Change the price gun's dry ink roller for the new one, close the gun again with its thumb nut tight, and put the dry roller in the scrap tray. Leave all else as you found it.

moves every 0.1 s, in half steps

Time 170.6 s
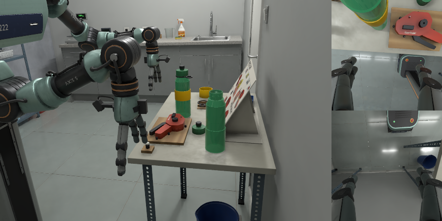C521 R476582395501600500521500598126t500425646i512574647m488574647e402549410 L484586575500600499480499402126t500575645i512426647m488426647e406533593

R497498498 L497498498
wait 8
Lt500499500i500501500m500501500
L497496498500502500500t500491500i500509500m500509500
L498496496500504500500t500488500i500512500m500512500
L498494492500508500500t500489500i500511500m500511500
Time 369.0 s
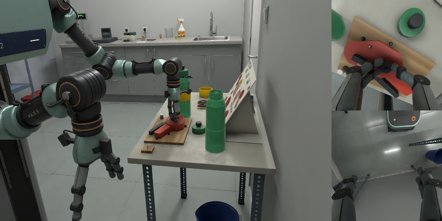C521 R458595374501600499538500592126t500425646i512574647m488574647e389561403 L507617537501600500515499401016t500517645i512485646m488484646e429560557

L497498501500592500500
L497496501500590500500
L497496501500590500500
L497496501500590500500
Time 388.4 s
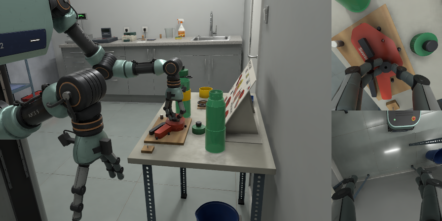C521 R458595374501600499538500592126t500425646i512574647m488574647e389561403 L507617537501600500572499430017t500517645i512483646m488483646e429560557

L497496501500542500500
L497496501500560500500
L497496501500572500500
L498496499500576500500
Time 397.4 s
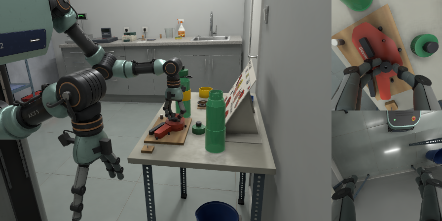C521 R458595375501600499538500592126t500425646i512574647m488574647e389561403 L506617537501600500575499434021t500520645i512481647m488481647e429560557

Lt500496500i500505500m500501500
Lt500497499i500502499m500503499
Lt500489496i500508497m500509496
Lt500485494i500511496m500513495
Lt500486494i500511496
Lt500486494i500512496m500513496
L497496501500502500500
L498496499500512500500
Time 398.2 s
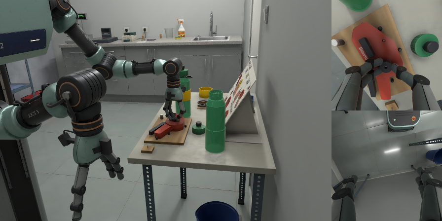C521 R458595375501600499538500592126t500425646i512574647m488574647e389561403 L506617537501600500574500433017t500517645i512484646m488483647e429560557

L498496499500522500500i500511496
L498496499500536500500
L497496498500548500500
L497496498498550499500
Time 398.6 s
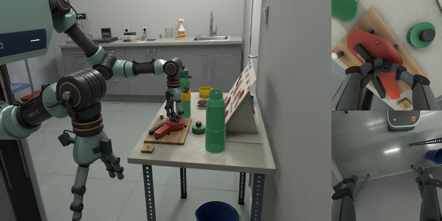C521 R458595375501600499538500592126t500425646i512574647m488574647e389561403 L507617537501600500551500414017t500517645i512484646m488483647e429560557

L497498501498552499500
L497498501500552500500
L496498500500552500500
L497498498500550500500
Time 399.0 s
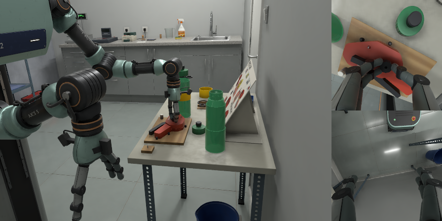C521 R458595375501600499538500592126t500425646i512574647m488574647e389561403 L507617536501600499514499401017t500517645i512484646m488483647e429560557

L497498498500550500500
L497496501500550500500
L497496501500552500500
L497498501501552498500
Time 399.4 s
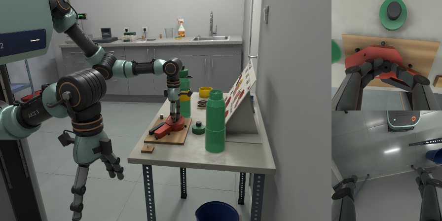C521 R458595374501600499538500592126t500425646i512574647m488574647e389561403 L507617536500600499476499403017t500517645i512484646m488483647e429560557

L497498501501552498500
L497496501500552500500
L497498501499550502500
L497498501500552500500
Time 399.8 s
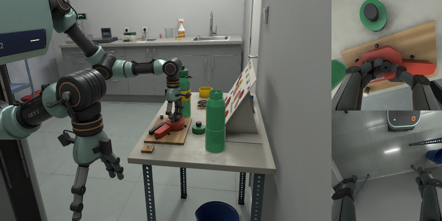C521 R458595374501600499538500592126t500425646i512574647m488574647e389561403 L506617536500600499441499420017t500518645i512484646m488483647e429560557

L497496501500552500500
L497496501500550500500
L497496501500550500500
L497496501498552499500
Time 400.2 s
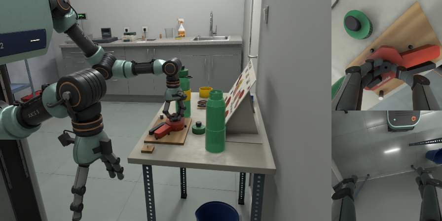C521 R458595374501600499538500592126t500425646i512574647m488574647e389561403 L506617536500600499414499449017t500518645i512484646m488483647e428560558

L499496502498552499500
L500496500500550500500
L498496499502552501500
L498496499500552500500t500485494i500512496
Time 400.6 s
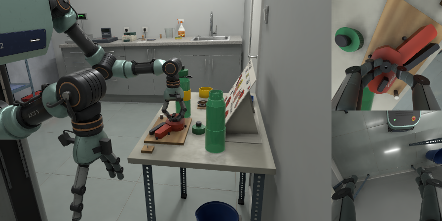C521 R458595375501600499538500592126t500425646i512574647m488574647e389561403 L506617535499600500401499486017t500518645i512484646m488484647e429560558

L498498499500550500500
L497498501500550500500
L497496501500552500500t500486494i500510496
L498496499500552500500
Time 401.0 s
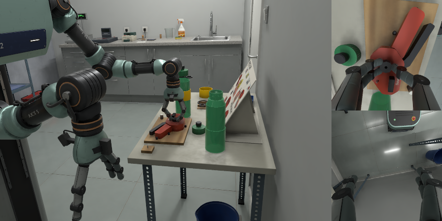C521 R458595375501600499538500592126t500425646i512574647m488574647e389561403 L506617535499600500403499525017t500518645i512484646m488484647e429560558

L498496499500552500500
L498496499500550500500
L498496499500550500500
L498496499500552500500
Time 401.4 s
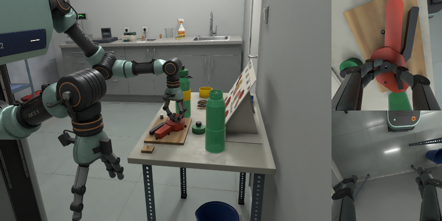C521 R458595375501600499538500592126t500425646i512574647m488574647e389561403 L505617535499600500420499559017t500518645i512484646m488484647e429560558

L498496499500552500500
L498496499500552500500
L498498499500550500500
L497498501500550500500
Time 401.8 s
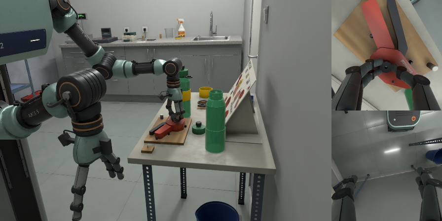C521 R458595375501600499538500592126t500425646i512574647m488574647e389561403 L505617536499600500449499586017t500518645i512484646m488484647e429560557

L497496501500552500500
L497496501500552500500
L498496499500552500500
L500496500500552500500t500483493i500512496m500513495
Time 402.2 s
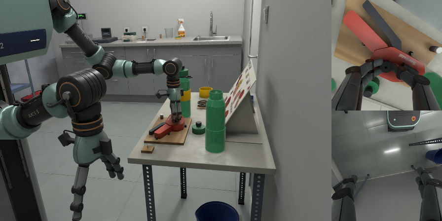C521 R458595375501600499538500592126t500425646i512574647m488574647e389561403 L505617536499600501485499599017t500518645i512484646m488484647e429560558

L500496500500552500500t500481492i500514495m500514494
L498496499501552498500t500480491i500516494m500516494
L498496499501548498500
L497496501500536500500
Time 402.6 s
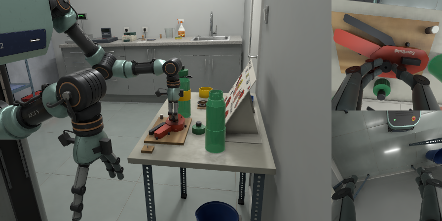C521 R458595375501600499538500592126t500425646i512574647m488574647e389561403 L505617536500600501522499598016t500517645i512484646m488484647e429560558

L497496501500524500500
L500496500500520500500
L500496500500518500500
L497498501500492500500
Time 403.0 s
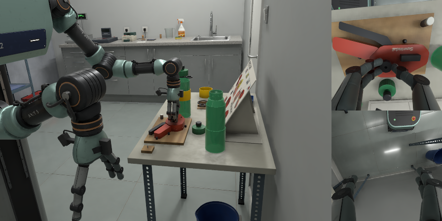C521 R458595374501600499538500592126t500425646i512574647m488574647e389561403 L505617537499600501533499594016t500517645i512484646m488484647e429560558

hold
hold
hold
hold
L498496499501504498500i500515494
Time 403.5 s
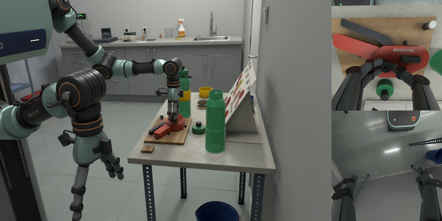C521 R458595374501600499538500592126t500425646i512574647m488574647e389561403 L505617537499600501528499596016t500517645i512484646m488484647e429560558

L498496499501506498500t500480490i500516493m500517493
L498498499500508500500t500479490
L498496499500508500500t500476488i500519492m500519492
L498496499500508500500t500474486i500521491m500521491
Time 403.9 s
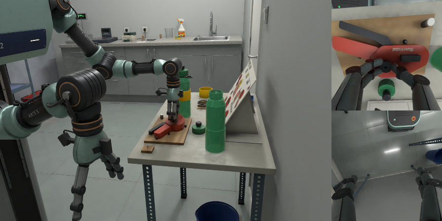C521 R458595375501600499538500592126t500425646i512574647m488574647e389561403 L505617537500600501533499594016t500517645i512484646m488484646e429560558

L497496501500508500500t500471484i500523489m500524489
L497496501500506500500
L498496499500506500500
L498496499
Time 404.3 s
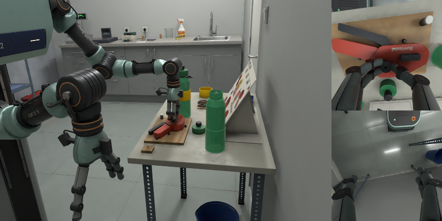C521 R458595375501600499538500592126t500425646i512574647m488574647e389561403 L505618537499600501537500593015t500517645i512484646m488484646e429560558

hold
L498496499501504498500
hold
L498496499500504500500
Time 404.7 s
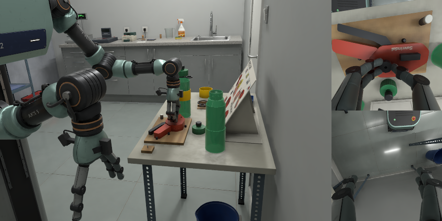C521 R458595375501600499538500592126t500425646i512574647m488574647e389561403 L505618537500600501539499592015t500517645i512484646m488484646e429560558

L498496499500504500500
L498496499500504500500
hold
L498496499500504500500
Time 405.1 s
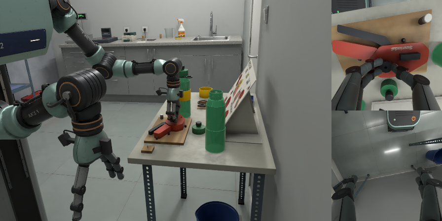C521 R458595375501600499538500592126t500425646i512574647m488574647e389561403 L505618537499600501541500591015t500517645i512484646m488484646e429559558

hold
L498496499501506498500
L498498499501508498500
L498498499500510500500
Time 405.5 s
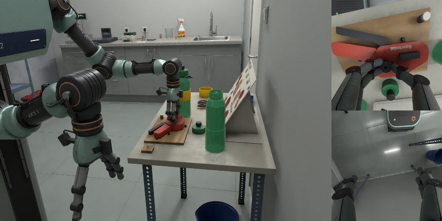C521 R458595375501600499538500592126t500425646i512574647m488574647e389561403 L505618537500600501544499590015t500517645i512484646m488484646e429560558

L498496499500510500500
L498496499500508500500
L498496499500508500500
L498496499501510498500
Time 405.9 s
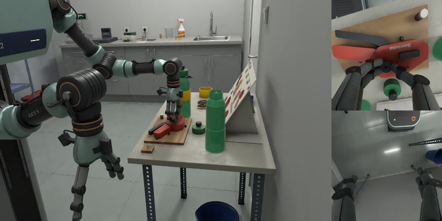C521 R458595375501600499538500592126t500425646i512574647m488574647e389561403 L505618537500600501550500587015t500517645i512484646m488484646e429559558

L498496499501510498500
L498496496500508500500
L498496496500508500500
L497496498500510500500
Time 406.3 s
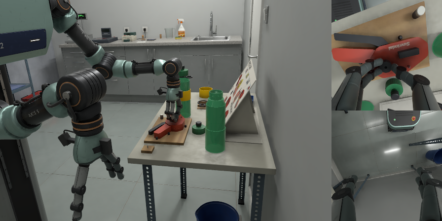C521 R458595375501600499538500592126t500425646i512574647m488574647e389561403 L505618537500600501555499584015t500517645i512484646m488484646e429560558

L497496498500510500500
L498496499502510501500
L498496499500508500500
L498496499501508498500
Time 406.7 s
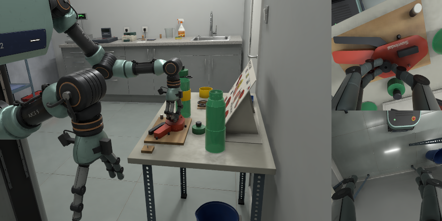C521 R458595375501600499538500592126t500425646i512574647m488574647e389561403 L505618537500600501560500580015t500517645i512484646m488484646e429559558

L498496499501510498500
L498496499500510500500
L498498499500508500500
L498498499500508500500
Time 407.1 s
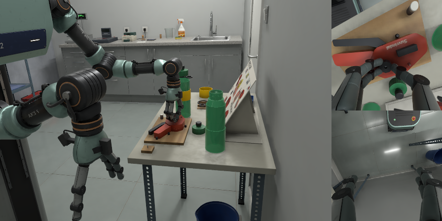C521 R458595375501600499538500592126t500425646i512574647m488574647e389561403 L505618537500600501564499577015t500517645i512484646m488484646e429560558

L498496499500510500500
L498498499501510498500
L498498499501508498500
L498498499500510500500
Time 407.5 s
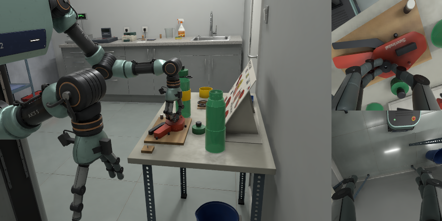C521 R458595375501600499538500592126t500425646i512574647m488574647e389561403 L505618537500600501569499572015t500517645i512484646m488484646e429560558

L498498499500500500500
hold
hold
hold
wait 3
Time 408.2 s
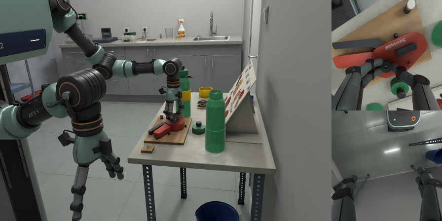C521 R458595375501600499538500592126t500425646i512574647m488574647e389561403 L505618537500600501568499573015t500517644i512484646m488484646e429560558

hold
L498496499500502500500
L498496499500504500500
L498498499501506498500
L498498499501506498500
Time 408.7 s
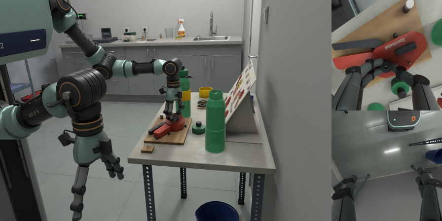C521 R458595375501600499538500592126t500425646i512574647m488574647e389561403 L505618537500600501570499572015t500517644i512484646m488484646e429560558

L498498499500506500500
L498498499500506500500
L498498499500506500500
hold
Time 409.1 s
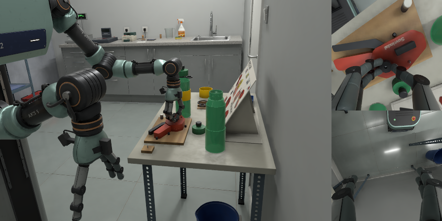C521 R458595375501600499538500592126t500425646i512574647m488574647e389561403 L505618537500600501572499569015t500517644i512484646m488484646e429560558

hold
L498498499501504498500
hold
hold
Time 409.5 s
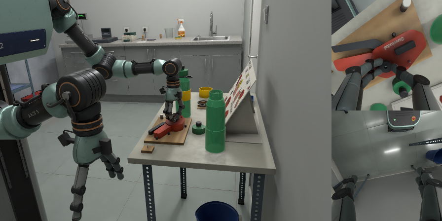C521 R458595375501600499538500592126t500425646i512574647m488574647e389561403 L505618537501600501573499568015t500517644i512484646m488484646e429560558

L498498499500504500500
hold
hold
L498496499500504500500
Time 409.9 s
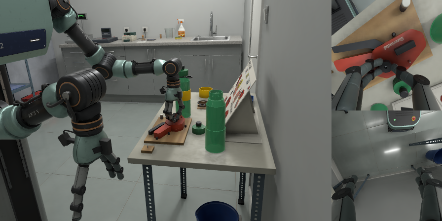C521 R458595375501600499538500592126t500425646i512574647m488574647e389561403 L505618537500600501574499567015t500517644i512484646m488484646e429560558

hold
hold
L498496499501504498500
L498498499501506498500
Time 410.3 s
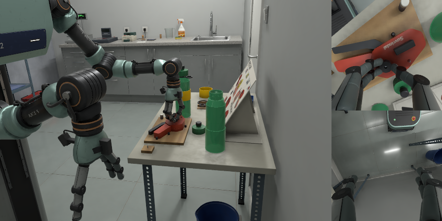C521 R458595375501600499538500592126t500425646i512574647m488574647e389561403 L505618537501600501575499566015t500517644i512484646m488484646e429560558

L498498499500508500500
L498498499500508500500
hold
hold
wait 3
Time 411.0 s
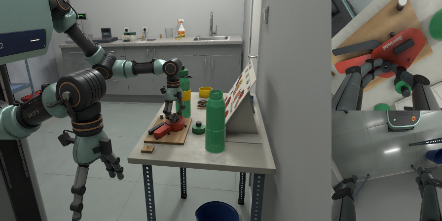C521 R458595375501600499538500592126t500425646i512574647m488574647e389561403 L505618537500600501577499563015t500517644i512484646m488484646e429560558

L498498499500504500500
L498498499500508500500
L497498501501510498500
L497498501501510498500
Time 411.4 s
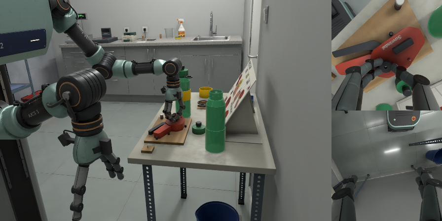C521 R458595375501600499538500592126t500425646i512574647m488574647e389561403 L505618537501600501580499560015t500516644i512484646m488484646e429560558

L498498499500510500500
L500498500500510500500
L500498500500510500500
L500498500501508498500
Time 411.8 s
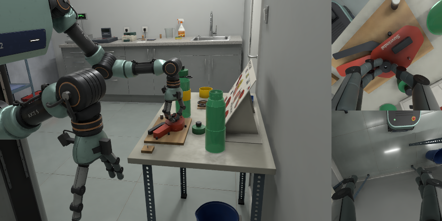C521 R458595374501600499538500592126t500425646i512574647m488574647e389561403 L505618537500600500584500555015t500516644i512484646m488484646e429560558

L500498500501508498500
L499498502501510498500
L499498502500510500500
L499498502500510500500
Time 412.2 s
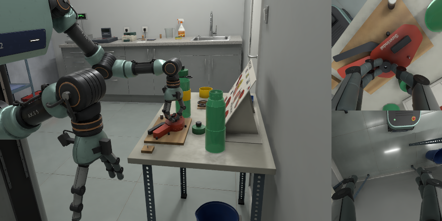C521 R458595374501600499538500592126t500425646i512574647m488574647e389561403 L505618537500600500587500550015t500516644i512484646m488484646e429560558

L499498502501510498500
L499498502501510498500
L500496500500510500500
L500496500500510500500
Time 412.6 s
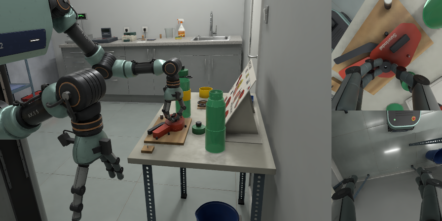C521 R458595374501600499538500592126t500425646i512574647m488574647e389561403 L505618537500600500590500544015t500516644i512484646m488484646e429560558

L500496500501510498500
L500496500501510498500
L500496500501508498500
L501496498501510498500
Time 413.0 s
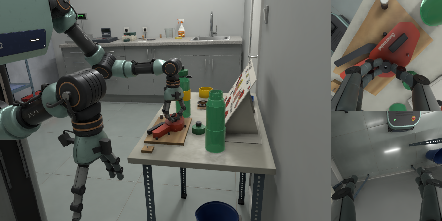C521 R458595374501600499538500592126t500425646i512574647m488574647e389561403 L505618537501600501592499539015t500516644i512484646m488484646e428560558

L503496499501510498500
L502496501500510500500
L500496500500510500500
L500498500501510498500
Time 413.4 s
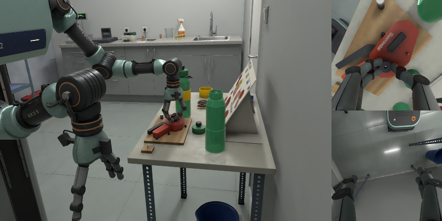C521 R458595374501600499538500592126t500425646i512574647m488574647e389561403 L505618537500600501594500534015t500516644i512483646m488484646e429560558

L500498500501510498500
L500496500501510498500
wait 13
Lt500485494i500513495m500512495
Lt500499500i500501500m500501500
